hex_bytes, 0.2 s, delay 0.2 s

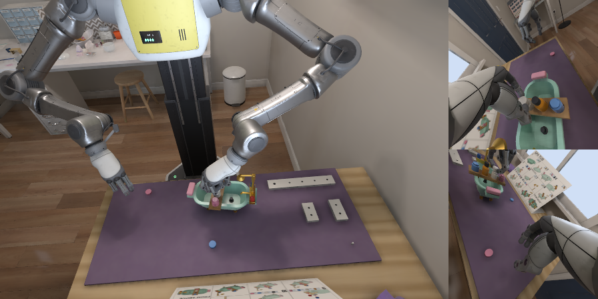R -387 659 478, 0 100 0, 62 0 -78, 39, tips 14 23 134, 26 78 135, 7 79 135, -11 44 71. L -58 644 439, -3 100 -2, 92 3 40, 9, tips 17 -33 122, 18 -68 124, 7 -48 70, -11 -46 61. Base. Camera 780, -4 72 69, 100 5 0

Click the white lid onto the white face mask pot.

8008008008008008009E98008008008008008008008008008008008008007FF809800800800FFF800800800800800800800800800800800800800800800
